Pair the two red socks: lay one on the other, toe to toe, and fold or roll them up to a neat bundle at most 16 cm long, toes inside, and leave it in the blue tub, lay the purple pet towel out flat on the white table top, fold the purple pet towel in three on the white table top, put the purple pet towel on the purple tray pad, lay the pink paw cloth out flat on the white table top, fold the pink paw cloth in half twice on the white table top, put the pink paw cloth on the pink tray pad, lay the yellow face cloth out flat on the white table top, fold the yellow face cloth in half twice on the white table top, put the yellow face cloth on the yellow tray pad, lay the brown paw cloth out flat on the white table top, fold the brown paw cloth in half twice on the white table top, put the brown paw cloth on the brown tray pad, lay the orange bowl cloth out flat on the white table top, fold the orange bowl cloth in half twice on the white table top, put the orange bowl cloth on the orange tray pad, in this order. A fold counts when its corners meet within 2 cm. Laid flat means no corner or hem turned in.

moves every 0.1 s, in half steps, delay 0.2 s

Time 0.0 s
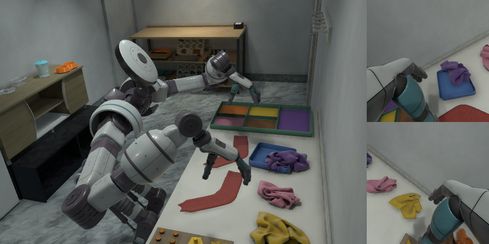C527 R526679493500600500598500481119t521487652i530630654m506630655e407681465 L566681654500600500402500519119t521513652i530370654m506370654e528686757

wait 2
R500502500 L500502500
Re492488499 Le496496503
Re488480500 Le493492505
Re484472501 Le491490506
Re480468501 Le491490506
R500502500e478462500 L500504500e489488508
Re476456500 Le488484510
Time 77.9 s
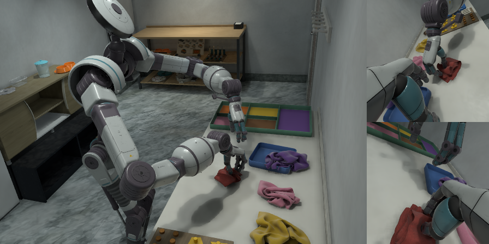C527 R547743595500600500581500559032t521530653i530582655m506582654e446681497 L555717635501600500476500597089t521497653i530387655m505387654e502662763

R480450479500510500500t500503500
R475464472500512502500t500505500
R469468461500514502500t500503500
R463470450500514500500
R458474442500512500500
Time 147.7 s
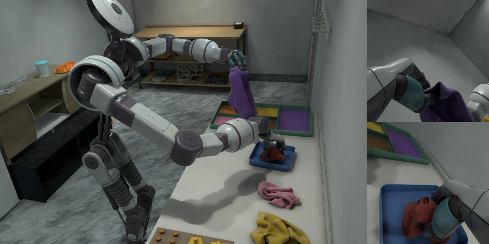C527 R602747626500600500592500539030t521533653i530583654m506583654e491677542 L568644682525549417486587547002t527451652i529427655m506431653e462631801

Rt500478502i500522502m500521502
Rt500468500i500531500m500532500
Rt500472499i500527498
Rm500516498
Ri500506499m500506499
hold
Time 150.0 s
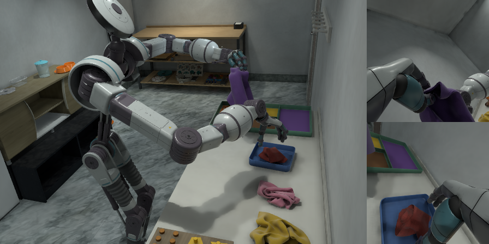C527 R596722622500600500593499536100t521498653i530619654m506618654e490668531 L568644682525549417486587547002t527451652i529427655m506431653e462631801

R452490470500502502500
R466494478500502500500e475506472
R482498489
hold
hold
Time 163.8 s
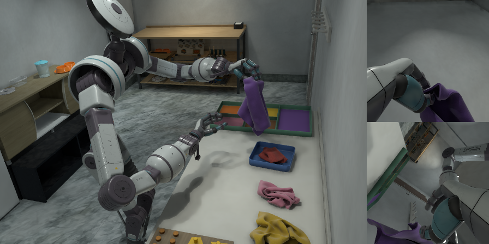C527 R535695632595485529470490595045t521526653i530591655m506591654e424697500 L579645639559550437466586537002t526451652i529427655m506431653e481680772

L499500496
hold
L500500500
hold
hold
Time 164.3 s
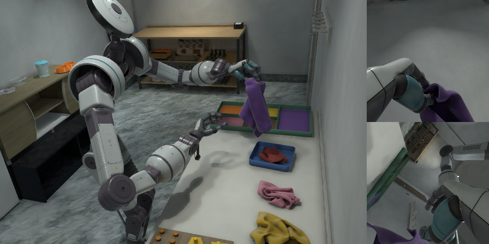C527 R535695632595485529470490595045t521526653i530591654m506591654e424697500 L579644636561550439465587535002t526451652i529427655m506431653e481683769

hold
hold
hold
hold
hold
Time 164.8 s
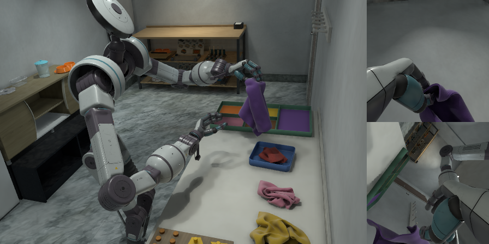C527 R535695632595485529470490595045t521526653i529591654m506591654e424697500 L580644636561550439465587535002t526451652i529427655m506431653e481683769

hold
hold
hold
hold
hold
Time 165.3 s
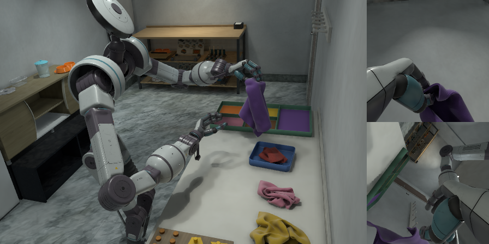C527 R535695632595485529470490595045t521526653i530591654m506591654e424697500 L580644636561550439465587535002t526451652i529427655m506431653e481683769

hold
hold
hold
hold
hold
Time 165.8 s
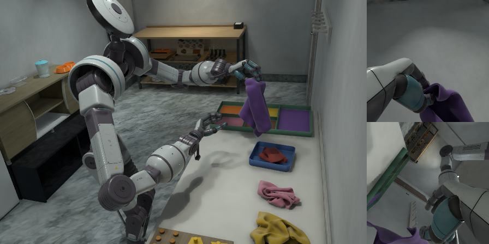C527 R535695632595485529470490595045t521526653i530591654m506591654e424697500 L580644636561550439465587535002t526451652i529427655m506431653e481683769

hold
hold
hold
hold
hold
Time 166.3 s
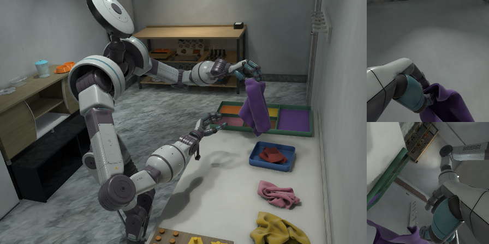C527 R535695632595485529470490595045t521526653i530591654m506591654e424697500 L580644636561550439465587535002t526451652i529427655m506431653e481683769

hold
hold
hold
hold
hold
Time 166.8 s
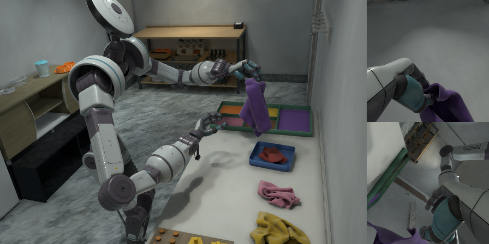C527 R535695632595485529470490595045t521526653i530591654m506591654e424697500 L580644636561550439465587535002t526451652i529427655m506431653e481683769

hold
hold
hold
hold
hold
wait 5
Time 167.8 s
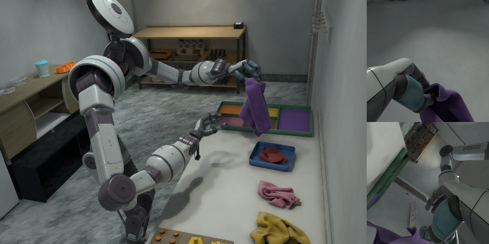C527 R535695632595485529470490595045t521526653i530591654m506591654e424697500 L580644636561550439465587535002t526451652i529427655m506431653e481683769

hold
hold
R498502488500496500500 L500500500500504500500
R496506474500492500500 L500500500500508500500
R497508458500490502500 L500498500500514500500
R495512450500486502500 L500500500500518500500
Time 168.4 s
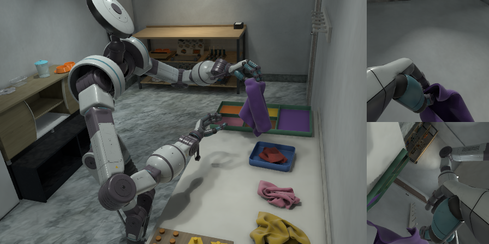C527 R535696630594485531467490594045t521526653i529591654m506591654e427690495 L579644636560550437466587536002t526451652i529427655m506431653e482681771

R496510442498482500500 L498498500500522500500
R498510440498482500500 L498500500500522500500
R499510445500482502500 L498500500500522500500
R500512455500484502500e520434476 L498500498498520502500
R503510461498484500500 L498498500498518502500
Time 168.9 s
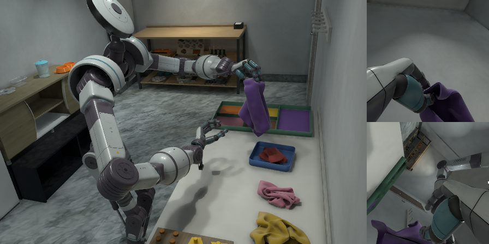C527 R533699616589486544455490589045t521526653i529591654m506591654e433666483 L578645635548550428474587542002t527451652i529427655m506431653e486660780

R504510463498484500500 L498500500500520502500
R504510465500484502500 L498498500500520500500e522412508
R508512466500484502500 L496498499500526500500e524424498
R514514465498482500500 L495502495502530500500
R520512464498480500500 L495498495502532500500
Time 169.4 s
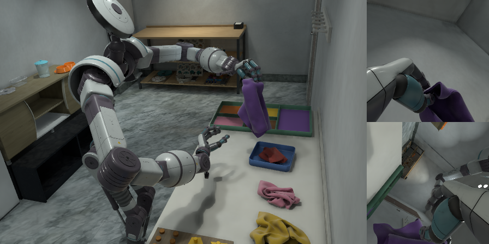C527 R534702607582487556443490582045t521526653i529591654m506591654e437655480 L577645635534549420481587545002t527451652i529427655m506431653e491639783

R524516463498480500500 L495502493502534502500
R530516464500480500500 L492502491502534502500
R535514468500480500500 L492498489500534502500
R538516471500482502500 L490500490500532502500
R539514477500484500500 L490500490502530500500
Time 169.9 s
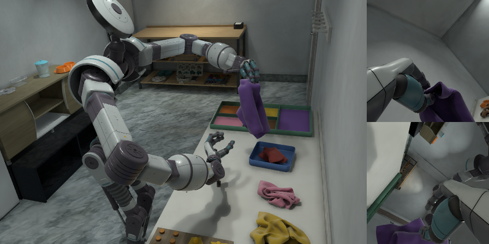C527 R539706598571487570429490570045t521526653i529591654m506591654e446651482 L574644633509549414495587549001t528451652i529427655m506432653e500628777

R533512482498486500500e544496521 L490498490502524500500
R526506487498490500500 L492498491500518500500
R515502493500494500500 L495498497500510500500
hold
hold
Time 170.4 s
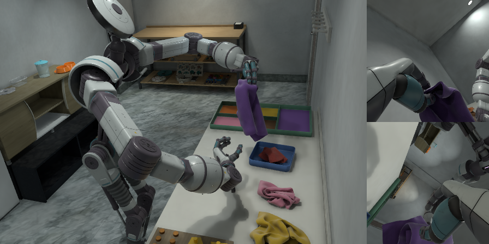C527 R547708594562488577422490562045t521526653i529591654m506591654e455650487 L572645631493550414504587550001t528451652i529428655m506432653e506626771

hold
hold
hold
hold
hold
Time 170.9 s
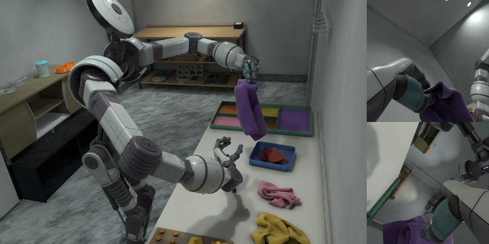C527 R547708594562488577422490562045t521526653i529591654m506591654e455650487 L571644631493550414504586550001t528451652i529428655m506432653e506626771

hold
hold
hold
hold
hold
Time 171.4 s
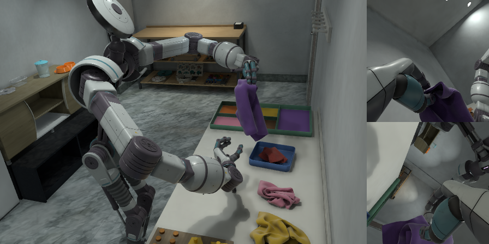C527 R547708594563488577422490562045t521526653i529591654m506591654e455650487 L571644631493550414504587550001t528451652i529428655m506432653e506626771

hold
hold
hold
hold
hold
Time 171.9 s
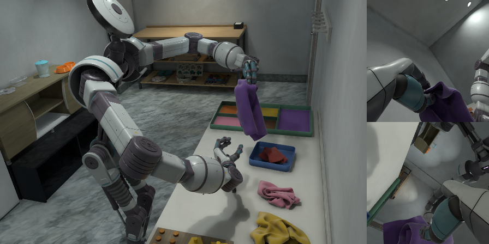C527 R547708594563488577422490562045t521526653i529591654m506591654e455650487 L571644631493550414504587550001t528451652i529428655m506432653e506626771

hold
hold
hold
hold
hold
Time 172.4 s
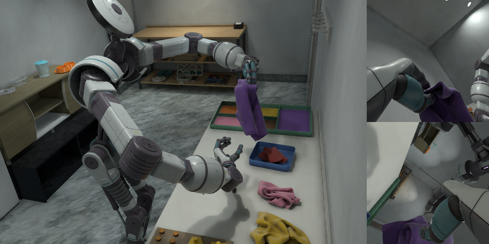C527 R547708594563488577422490562045t521526653i529591654m506591654e455650487 L571644631493550414504587550001t528451652i529428655m506432653e506626771

hold
hold
hold
hold
hold
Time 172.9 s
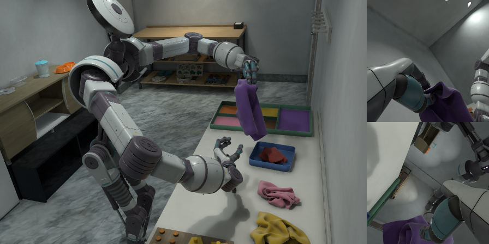C527 R547708594563488577422490562045t521526653i529591654m506591654e455650487 L571644631493550414504587550001t528451652i529428655m506432653e506626771

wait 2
R501498508500504498500 L500494500500496500500
R505496517501506496500 L500486500500490500500
R507494527501510496500 L498476500500484500500
R510492533501514494500 L496470503498480500500
R511490539503516491500 L499466504500476500500
R511490541503518491500e497518507 L498464502500474498500
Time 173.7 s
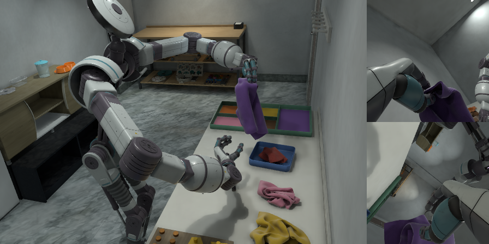C527 R548708597565486574424492565045t521526653i529591654m506591654e454652487 L572642631498550414501586550001t528451652i529428655m506432653e504625773

R512490545503518491500 L498460502500474498500m500507497
R514488544503518491500 L496462503498474500500
R512492545503518491500 L498464502498474500500
R513490542503518491500 L498462500500474498500
R513488542503518491500 L498460500500474498500
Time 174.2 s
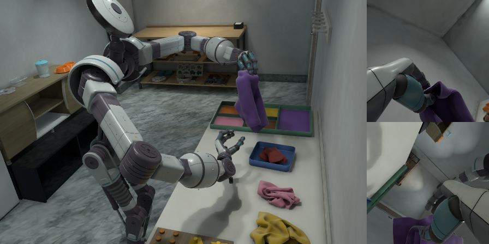C527 R552704608575479562436496577045t521526653i529591654m506591654e453659489 L572632631519550416488587549002t527451652i529428655m505432653e495625781

R514490544503518491500e501538516 L498462500500474500500
R514490544503518491500 L498462500500474500500
R514490544503518491500 L500462500500474498500
R514488544503518491500 L498462500498474498500
R514490544503518491500 L498462500498472498500
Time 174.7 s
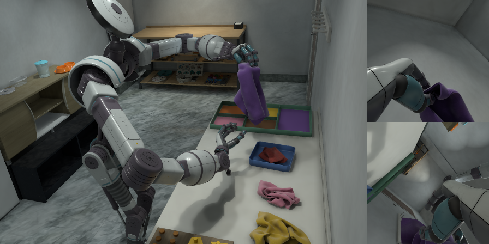C527 R556701619582471549448499586045t521526653i529591654m506591654e453670494 L573621632538551423477586545002t527451652i529428655m505431653e492631784

R513492542503516491500 L500464500498474498500
R511492539503516493500 L502466500500476498500
R509492529503514493500e493544528 L502474500500482500500
R506494521501510496500 L500480500498486500500
R506496511 L500488500
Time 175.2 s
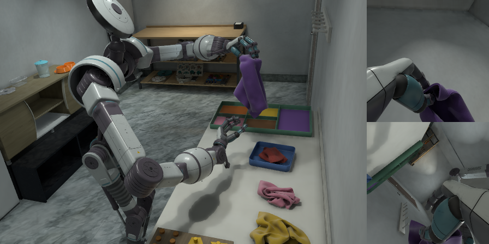C527 R560698630586464536461500592045t521526653i529591654m506591654e451684502 L573612632555550433468586539002t526451652i529428655m505431653e494641780

hold
hold
hold
hold
hold
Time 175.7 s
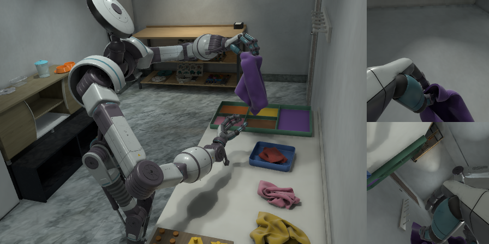C527 R561698632587463533464500593045t521526653i529591654m506591654e451686504 L574610632558550435467587537002t526451652i529428655m505431653e494642779

hold
hold
hold
hold
hold
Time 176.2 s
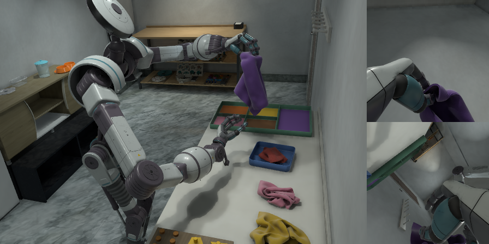C527 R561698632587463533464500593045t521526653i529591654m506591654e451686504 L574610632558550435467587537002t526451652i529428655m505431653e494642779

hold
hold
hold
hold
hold
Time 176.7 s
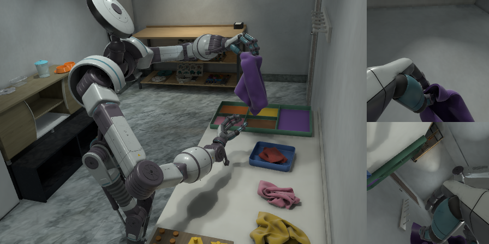C527 R561698631587463533464500593045t521526653i529591654m506591654e451686504 L574610632558550435467587537002t526451652i529428655m505431653e494642779

hold
hold
hold
hold
hold
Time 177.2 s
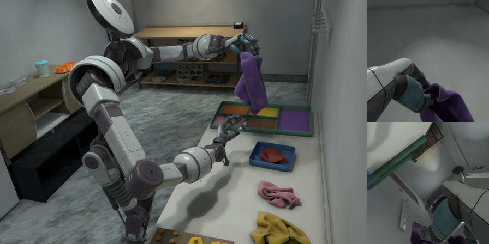C527 R561698631587463533464500593045t521526653i529591654m506591654e451686504 L574610632558550435467587537002t526451652i529428655m505431653e494642779

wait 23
R505496503
R513492506
R522488508
R528486509
R532484511
R535480512
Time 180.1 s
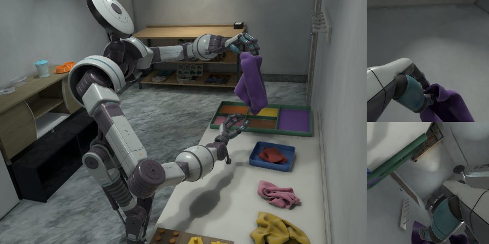C527 R565696633587463533464500593045t521526653i529591654m506591654e455685505 L574610632558550435467587537002t526451652i529428655m505431653e494642779

R535480512
R533482513
R532482511
R530484509
R524488508
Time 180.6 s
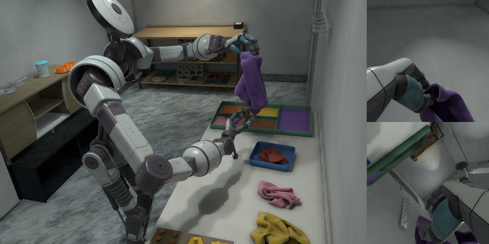C527 R574691636587463533464500593045t521526653i529591654m506591654e462684509 L574610632558550435467587537002t526451652i529428655m505431653e494642779

R517490507
R511494502
hold
hold
R498500500
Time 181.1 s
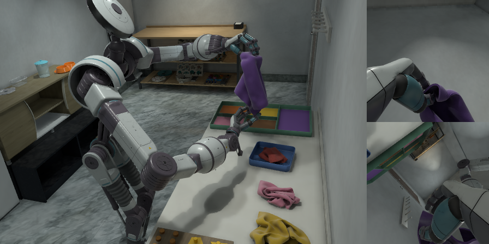C527 R578689637587463533464500593045t521526653i529591654m506591654e465683511 L574611632558550435467587537002t526451652i529428655m505431653e494642779

hold
Rt500503500i500497500m500497500
Rt500504500i500495500m500496500
Rm500496500
Rt500506499i500496499m500499500
Rt500499500i500499500
Rt500502500i500498500m500499500
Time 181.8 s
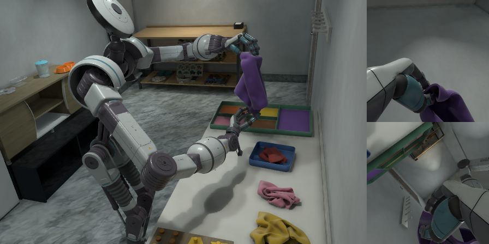C527 R578689637587463533464500593036t522530653i529586654m506587654e465683511 L574610632558550435467587537002t526451652i529428655m505431653e494642779

Rt501509498i500494499m500496499
Rt500501500i500499500m500498500
Rt500502501i500498501m500496501
Rt500500501i501500500m500500501
Rt501514497i500490498m500495499
Rt499500500i500499500m500498500
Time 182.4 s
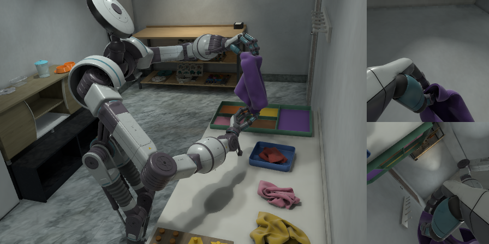C527 R578689637587463533464500593030t522533653i529583655m506584655e465683511 L574610632558550435467587537002t526451652i529428655m505431653e494642779

Rt499501501i500498501m500495500
Rt499497502m500496501
Rt500503499i500497499m500498499
Rt501514496i500490497m500495498
Rt500502500i500497500m500497500
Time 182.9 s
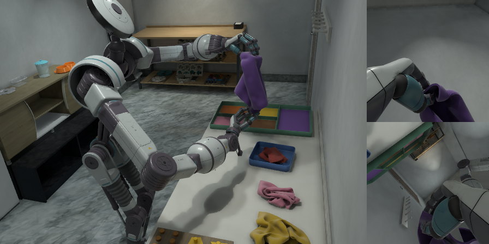C527 R578689637587463533464500593021t521537653i530578655m506579655e465683511 L574610632558550435467587537002t526451652i529428655m505431653e494642779

Rt500500501i500499501m500497501
Rt499497502i500501502m500497501
Rt500503499i500498499m500499499
Rt502516495i500489496m500494498
Rt500499500i500499500m499500500
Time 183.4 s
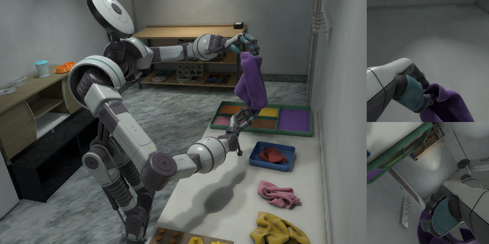C527 R578689637587463533464500593010t521543653i530573654m506574654e465683511 L574610632558550435467587537002t526451652i529428655m505431653e494642779

Rt501507498i500496499m500497499
Rt502517494i499489496m500495498
Rt503525489i499483493m501492496
Rt503524490
Rt503524490m500495498
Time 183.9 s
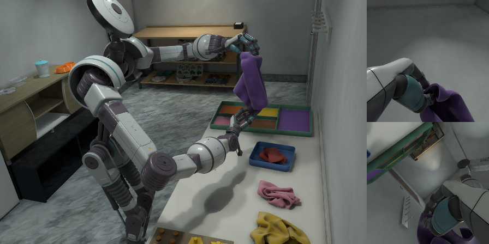C527 R578689637587463533464500593000t522549651i529569653m506568652e465683511 L574610632558550435467587537002t526451652i529428655m505431653e494642779

Ri500483493
Rt503524490i500482493m500495499
Rm501494498
Rt504524490i499482493
Ri499482493
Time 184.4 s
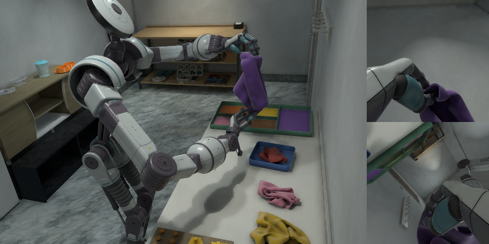C527 R578689637587463533464500593000t521550651i530569653m506567652e465683511 L574610632558550435467587537002t526451652i529428655m505431653e494642779

Rt504525490m500494498
Rt504525489i499481492
Rt504526489
Rm500493497
hold
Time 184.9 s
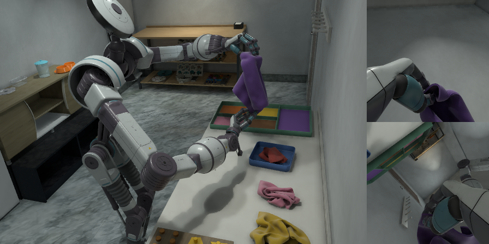C527 R578689637587463533464500593000t521550652i531568654m506567652e465683511 L574610632558550435467587537002t526451652i529428655m505431653e494642779

hold
hold
hold
hold
hold
